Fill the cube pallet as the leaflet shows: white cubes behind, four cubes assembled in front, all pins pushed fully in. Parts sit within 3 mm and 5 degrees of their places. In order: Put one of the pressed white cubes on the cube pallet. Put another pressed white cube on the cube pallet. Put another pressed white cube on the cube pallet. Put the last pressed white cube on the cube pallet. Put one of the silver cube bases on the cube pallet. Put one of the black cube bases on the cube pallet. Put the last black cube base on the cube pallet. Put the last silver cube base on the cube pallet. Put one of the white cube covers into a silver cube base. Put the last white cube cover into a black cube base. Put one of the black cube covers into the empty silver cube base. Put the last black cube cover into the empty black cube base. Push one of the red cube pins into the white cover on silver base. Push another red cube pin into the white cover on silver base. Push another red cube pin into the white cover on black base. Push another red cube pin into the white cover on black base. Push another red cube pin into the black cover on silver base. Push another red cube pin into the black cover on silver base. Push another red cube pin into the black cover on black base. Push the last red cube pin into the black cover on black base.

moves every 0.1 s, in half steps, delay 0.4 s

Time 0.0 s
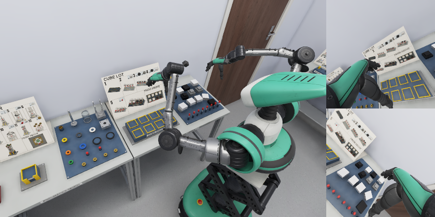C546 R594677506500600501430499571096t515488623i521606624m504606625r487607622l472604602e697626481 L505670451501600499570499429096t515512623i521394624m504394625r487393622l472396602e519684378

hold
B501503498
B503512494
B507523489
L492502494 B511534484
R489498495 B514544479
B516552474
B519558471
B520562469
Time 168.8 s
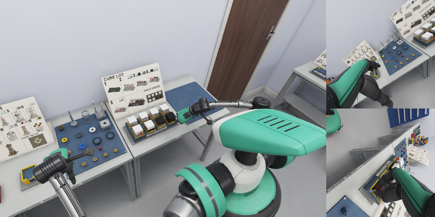C546 R541725444489577563421532448002t515537624i524551625m506556625r490542556l478542551e646682436 L422670331501600499552499415096t515512623i521394624m504394625r487393622l472396602e490649255

R443512449532480496500e422504495
R443514449532480496500e421502490
R443516451532478496500e424504485
R442516453532478496500e425504481
R442518453532478496500
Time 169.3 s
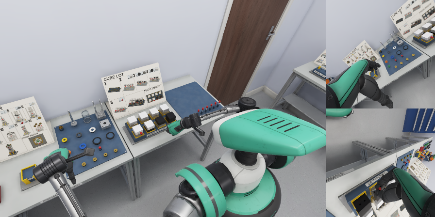C546 R527726432479558579431549446001t515537624i524551625m506556625r490543556l478542551e627685437 L422670331501600499552499415096t515512623i521394624m504394625r487393622l472396602e490649255

R442518453532478496500
R441518455532478496500
R441518455532478496500
R443518456532478496500
R446516459529480497500
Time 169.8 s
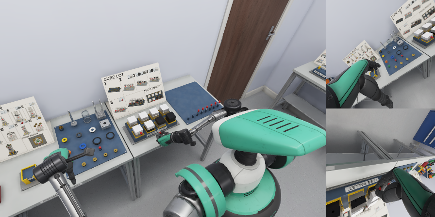C546 R511730419465535587444567451001t515537624i524551625m506556625r490543556l478542551e606685432 L422670331501600499552499415096t515512623i521394624m504394625r487393622l472396602e490650255

R449514467527482498500
R457510484520486498500e473516471
R465506507512490498500e494526484
R478502517e507526494
R491500511e508522497
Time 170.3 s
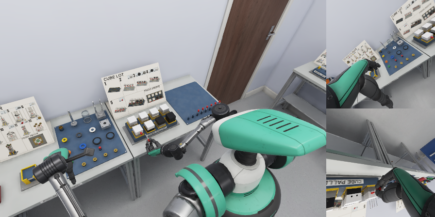C546 R493734407448508585456583465001t515537624i524551625m506556625r490543556l478542551e589687422 L422670331501600499552499415096t515512623i521394624m504394625r487393622l472396602e490650255

R498498504e507518499
Re507518499
R500500500
Re506516496
R500498500e507520494
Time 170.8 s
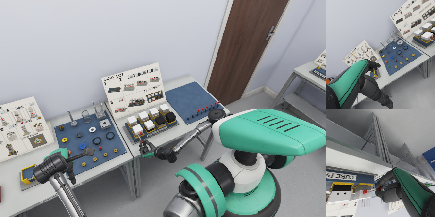C546 R485735407442501582459586471001t515537624i524551625m506556625r490543556l478542551e586692418 L422670331501600499552499415096t515512623i521394624m504394625r487393622l472396602e490649255

Re507520494
hold
Ri499497499
hold
hold
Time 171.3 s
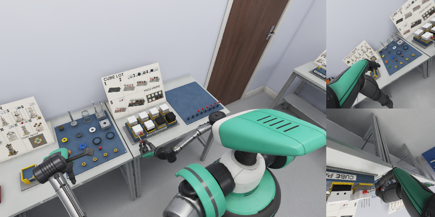C546 R485735407442501582459586470001t515537624i524551625m506556625r490543556l478542551e588696417 L422670331501600499552499415096t515512623i521394624m504394625r487393622l472396602e490649255

R500502504504500502500
R502506510505502504500
hold
R501504503502500501500
hold
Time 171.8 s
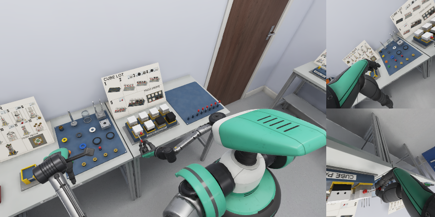C546 R485735407442501582459586470001t516538624i524552626m506556625r490543556l478542551e589698417 L422670331501600499552499415096t515512623i521394624m504394625r487393622l472396602e490649255

R500500500
hold
hold
hold
R501498503498502499500
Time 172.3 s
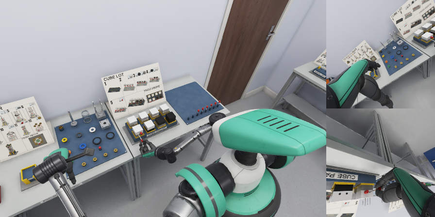C546 R485736408443498582458587473001t516538624i524552626m506556625r490543556l478542551e589698417 L422670331501600499552499415096t515512623i521394624m504394625r487393622l472396602e490649255

R500498504
R497498507498502499500
R496498509
Re503508499
R498498504
Re505516493
hold
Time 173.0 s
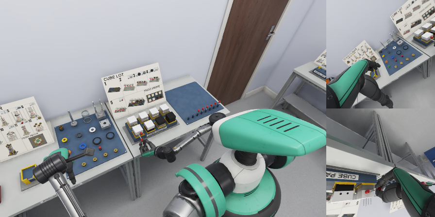C546 R485736409444499583458586473001t516538624i524552626m506556625r490543556l478542551e589698417 L422670331501600499552499415096t515512623i521394624m504394625r487393622l472396602e490649255

Re504512495
hold
hold
Rt499511496
hold
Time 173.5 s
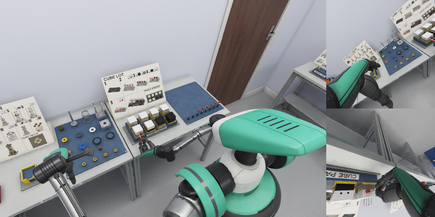C546 R484736410444499583458587472001t516538624i524552626m506556625r490543556l478542551e590700416 L422670331501600499552499415096t515512623i521394624m504394625r487393622l472396602e490649255

hold
R488500517t500509497
R478500532t500507498i499498499m500493497
R475498537e500504496
R479498533e503516493
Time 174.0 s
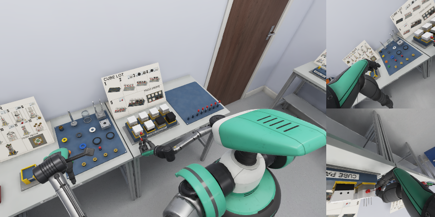C546 R484736410444499583458587472001t515538624i524552626m506556625r490543556l478542551e590701416 L422670331501600499552499415096t515512623i521394624m504394625r487393622l472396602e490649255

R484498526m500494497e502512494
R488500517
R493498510
R497498503502498501500
Rt499510497m499494497
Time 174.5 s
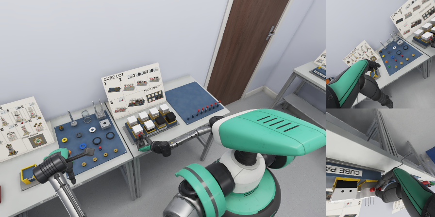C546 R480736417444499583458587473002t515537624i524552625m506556625r490543556l478542551e590702415 L422670331501600499552499415096t515512623i521394624m504394625r487393622l472396602e490649255

Rt500511496i499497499m499493497
R499500502t500512496i499496499
hold
hold
Rt500509497i499497499m500495497
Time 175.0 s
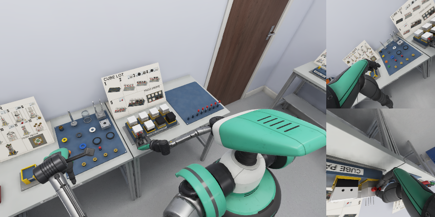C546 R479736420443499582458587473002t515537625i524552625m506556625r490543556l478542551e590703414 L422670331501600499552499415096t515512623i521394624m504394625r487393622l472396602e490650255

Rt500503499i500499499m500498499
Rt500499500i500501500m500501500
Rt500499500i500502500m500501500
Rt500498500i500503500m500502500
Rt500498500i500504500m500503500
Rt500495500i501508500m500506500r500499501l500499501
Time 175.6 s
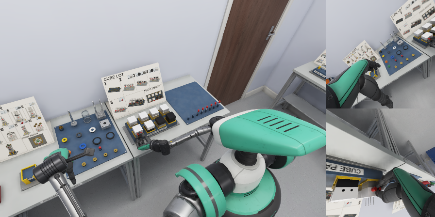C546 R479736420443499582458587473002t515537624i524552626m505556625r490543556l478542551e590703415 L422670331501600499552499415096t515512623i521394624m504394625r487393622l472396602e490650255

Rt500489499i500515500m500510500r500499502l501498503
Rt500488499i500517499m501507500r500498506l500498505
Rt500490499i499515499r500499504l500500504
Rt500499500i498510500r500497504l500500503
Rt500503501r500498503
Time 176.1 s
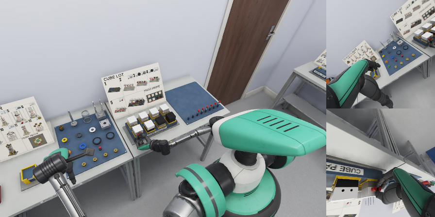C546 R479736420443499582458587473011t515533624i524557625m505561625r490542556l478541551e590703415 L422670331501600499552499415096t515512623i521394624m504394625r487393622l472396602e490650255

Rt500504501i500506502r500499503l500500502
Ri500505502
Rr500500502l500500502
Ri501504502r500500502
Rr500501502l501499502
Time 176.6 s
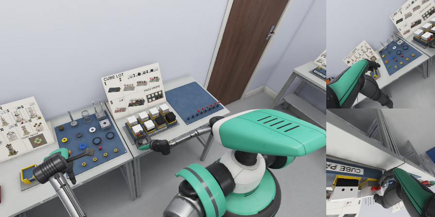C546 R479736419443498582458587473028t515525624i522570623m506567625r490539563l478540557e590702415 L422670330501600499552499415096t515512623i521394624m504394625r487393622l472396602e490650255

Ri501503502
R502502501500502500500i501503502
R514500487497502501500i502503501
R533500475496504500500i502502501
R550492489486510503500i501499500
R561486515475516502500i500496499
R568484534470518504500
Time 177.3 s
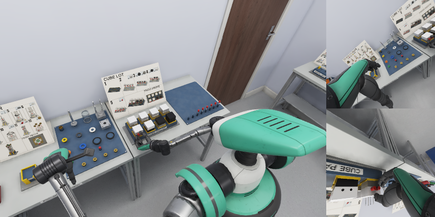C546 R479736419443499582458587473027t515526624i522569626m506567625r490540566l479539560e590703415 L422670330501600499552499415096t515512623i521394624m504394625r487393622l472396602e490650255

R570482541468520504500
R571482542466522503500
R571482542465522505500
R571482542467522505500
R571482543468522504500
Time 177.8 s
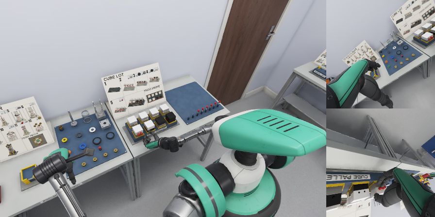C546 R494734421453513587452579462026t515526624i524568626m506567625r490540566l479539560e599705420 L422670331501600499552499415096t515512623i521394624m504394625r487393622l472396602e490650255

R570482545466522503500
R572484546466522503500
R570486545466522503500
R569486547468522504500
R568488549467522505500e566484509
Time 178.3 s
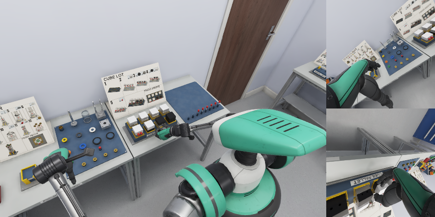C546 R513730431468538587441564450026t515526624i524567626m506567625r490540566l479539560e616706426 L422670331501600499552499415096t515512623i521394624m504394625r487393622l472396602e490650255

R567490551466522503500
R567490553466522503500
R567494553466520503500
R566494554468520504500
R565494556468522504500
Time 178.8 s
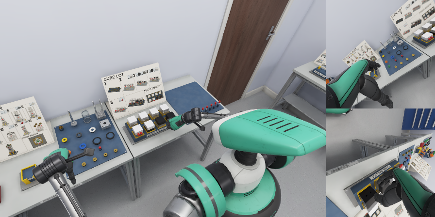C546 R530727442481560578430547447026t515526624i524567626m506567625r490540566l479539560e633704429 L422670331501600499552499415096t515512623i521394624m504394625r487393622l472396602e490650255

R565498556466522503500
R565498556466520503500
R564498558466520503500
R564500558468520504500
R564500558468520504500
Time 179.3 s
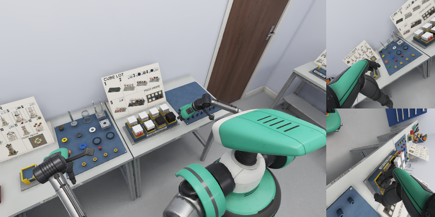C546 R550726456492582557417526451026t515526624i524567626m506567625r490540566l479539560e649700429 L422670331501600499552499415096t515512623i521394624m504394625r487393622l472396602e490649255

R566500559468520504500
R562500557468520504500
R557502551471520503500
R541512537480514502500
R524524521489508500500
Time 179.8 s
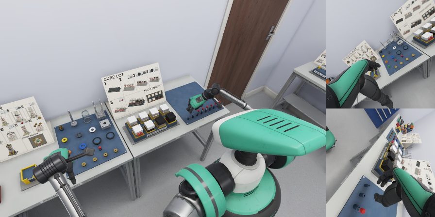C546 R568726470496595531408509461026t515526624i524567626m506567625r490540566l479539560e659697427 L422670331501600499552499415096t515512623i521394624m504394625r487393622l472396602e490649255

R509520508
R503508503498500499500
hold
hold
hold
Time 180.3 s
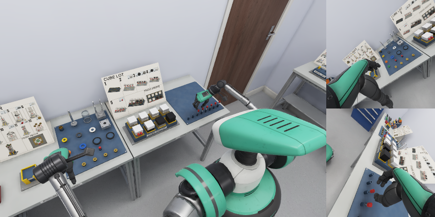C546 R579730479496599512404500472026t515526624i524567626m506567625r490540566l479539560e660696426 L422670331501600499552499415096t515512623i521394624m504394625r487393622l472396602e490649255

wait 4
R503514499500502500500
R503528499500504500500
R503534499
R500528500
R500518500
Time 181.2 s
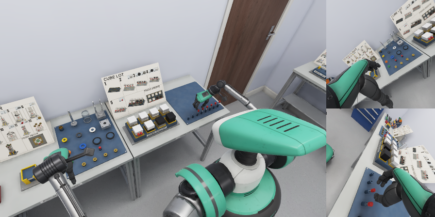C546 R579730479496599512404500472026t515526624i524567626m506567625r490540566l479539560e660697426 L422670331501600499552499415096t515512623i521394624m504394625r487393622l472396602e490649255

hold
hold
hold
hold
Rt500503500i500496500m500498500
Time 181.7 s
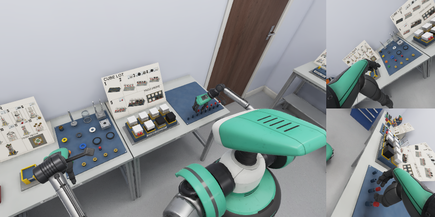C546 R579737479497599512404500474026t515526624i524567626m506567625r490540566l479539560e661699425 L422670331501600499552499415096t515512623i521394624m504394625r487393622l472396602e490649255

Rt500505500i500494500m500496500
Rm500496500
Rt500505500i500494500m500495500
Rt500505500i500494500m500495500
Ri500494500m500495500
Rt499505500i499494500m500495500
Rt499505500i499494500m500495500
Rt500501500i500494500m500495500
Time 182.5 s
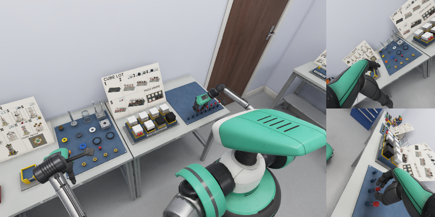C546 R579737479497599512404500474016t516531624i524561626m506562625r490540566l479539560e661699425 L422670331501600499552499415096t515512623i521394624m504394625r487393622l472396602e490649255

Rt501504498i500497498m500499499l500500499
R500496500t501509497i499496498m499498498r500500498l500500498
R500482500t501514495i498496497m499496497r500500497l500500497
R500462500l501500497
R501454498m500494497r500500497
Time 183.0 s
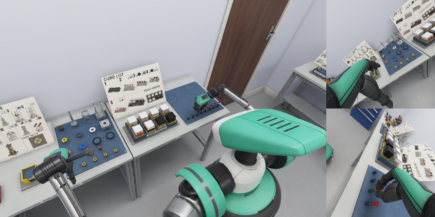C546 R579737479497599512404500474005t515535625i524554627m507556626r490540566l479539560e661699425 L422670331501600499552499415096t515512623i521394624m504394625r487393622l472396602e490649255

R500454496t501510497i499495498r500500497l501501497
R492462488506496501500i499494498
R482472477513492499500r500500497l500500498
R469486461521486496500r499500497l500500498
R460496450528482497500e507496499
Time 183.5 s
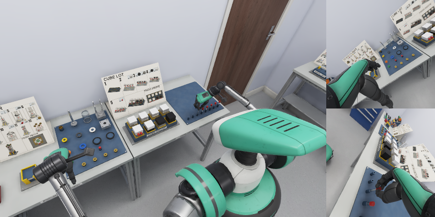C546 R579732479497599512403500474002t515538624i524553625m506557625r491540564l479539557e661697426 L422670331501600499552499415096t515512623i521394624m504394625r487393622l472396602e490649255

R457502444532480496500i498496499r500501497l500501498
R457500442532480496500
R455500442532478496500
R455502442532478496500i499495498r499501499l500501499
R455502443531478498500
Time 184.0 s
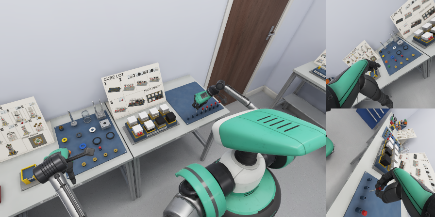C546 R573725472497597526406506465002t515537624i524552625m506556625r490540559l479540553e662695426 L422670331501600499552499415096t515512623i521394624m504394625r487393622l472396602e490649255

R455502443531480498500
R454502445532480496500r500502499
R456504446532480496500
R455506448534478497500
R455508448534478497500
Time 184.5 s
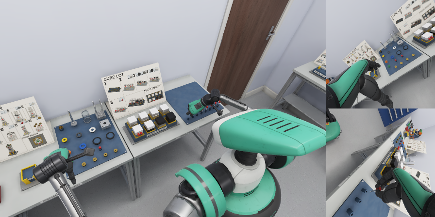C546 R561725459493585552415522452002t515537624i524553625m506556625r490541557l478541551e660697426 L422670331501600499552499415096t515512623i521394624m504394625r487393622l472396602e490649255

R454508450532478496500
R453510452532480496500
R453510453532480496500
R452512455532478496500
R452514455532478496500
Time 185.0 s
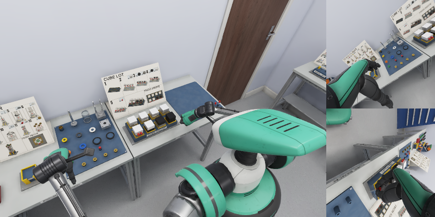C546 R548726446484566573426541447002t515537624i524552625m506556625r490543556l478541551e652702427 L422670331501600499552499415096t515512623i521394624m504394625r487393622l472396602e490649255

R451516457534480497500
R451516457534480497500
R450516459532478496500
R450518459532478496500
R451518462532480496500
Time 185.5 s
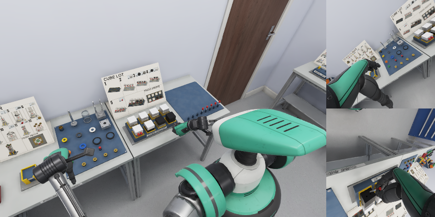C546 R535728434471544585439560448002t515537624i524552625m506556625r490543556l478541551e639707427 L422670331501600499552499415096t515512623i521394624m504394625r487393622l472396602e490649255

R451518462532480496500
R451516462532478496500
R453516467529480497500
R460514476525484498500
R467508497516490498500
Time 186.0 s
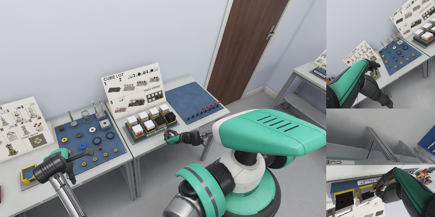C546 R521732423456519588450576459002t515537624i524552625m506556625r490543556l478541551e626711425 L422670331501600499552499415096t515512623i521394624m504394625r487393622l472396602e490649255

R474504515507494499500
R484502517
R494500508500498500500
hold
hold
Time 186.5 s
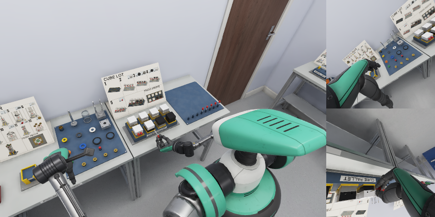C546 R509735417443500582458586471002t515538624i524552625m506556625r490543556l478541551e616712422 L422670331501600499552499415096t515512623i521394624m504394625r487393622l472396602e490649255

hold
hold
hold
hold
hold
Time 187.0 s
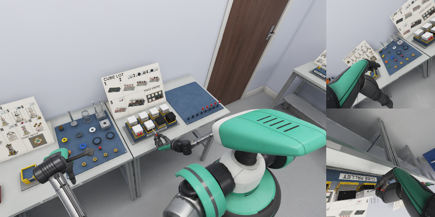C546 R507735419442499581459586471002t515538624i524552625m506556625r490543556l478541551e615711422 L422670331501600499552499415096t515512623i521394624m504394625r487393622l472396602e490649255

R499502506
R502504512
R502502512
hold
hold
R500500500
Rt500510497m500493497
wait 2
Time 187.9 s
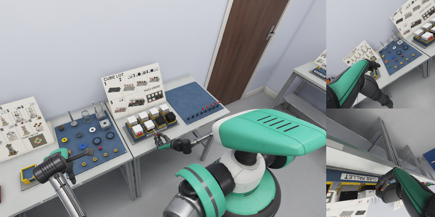C546 R507736421442499581459586471002t515538624i524552625m506556625r490543556l478541551e616711423 L422670331501600499552499415096t515512623i521394624m504394625r487393622l472396602e490649255

R499500502500498500500
R500500504
R499500508
R497500507
R496500505
hold
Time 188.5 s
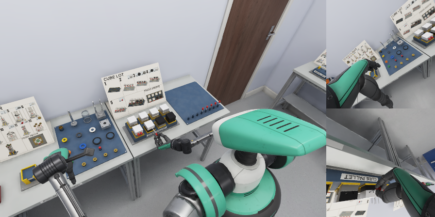C546 R507736421441499581459586471002t515537624i524552625m506556625r490543556l478541551e616710423 L422670331501600499552499415096t515512623i521394624m504394625r487393622l472396602e490649255

hold
R500498500
hold
hold
hold
R490500518
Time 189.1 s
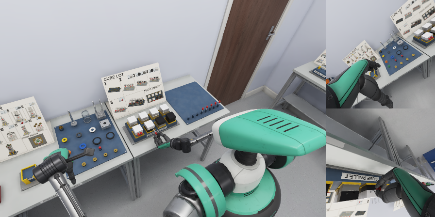C546 R506736423441499581459586471002t515537624i524552625m506556625r490543556l478541551e616710423 L422670331501600499552499415096t515512623i521394624m504394625r487393622l472396602e490649255

R479500533
R476498540
R479498534
R484498526
R488500517498498499500
R493500510
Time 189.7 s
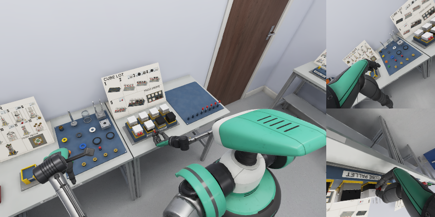C546 R504736426441499581459586471002t515537624i524552625m506556625r490543556l478541551e616709424 L422670331501600499552499415096t515512623i521394624m504394625r487393622l472396602e490649255

hold
hold
hold
Rt500505498i499498499m500497498
Rt500501500i500501500m500499500
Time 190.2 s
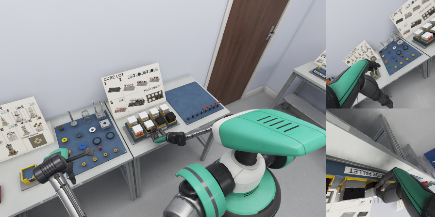C546 R500736432441500581459586470002t515537624i524552625m506556625r490543556l478541551e614707425 L422670330501600499552499415096t515512623i521394624m504394625r487393622l472396602e490649255

Rt500499500m500501500
Rt500498500i500502500m500502500
Rt500498500i500502500m500503500
Rt500497500i500503500m500503500
Rt500491500i501513500m500508500r500499504l500500502
Rt500488500i501516500l500499503
Rt500488500i500515500r500498507l501498506
Ri499507500
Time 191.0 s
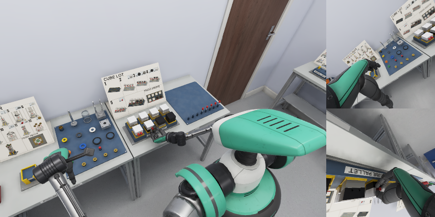C546 R500736432441500581459586470006t515535624i524554625m506559625r490543556l478541551e614707425 L422670331501600499552499415096t515512623i521394624m504394625r487393622l472396602e490649255

Rt501500500i499505501r500500503l500500503
Rt500504500r500500502l500500502
Rr500500502l500500502
R500500500t500503500i500504502
R508500491
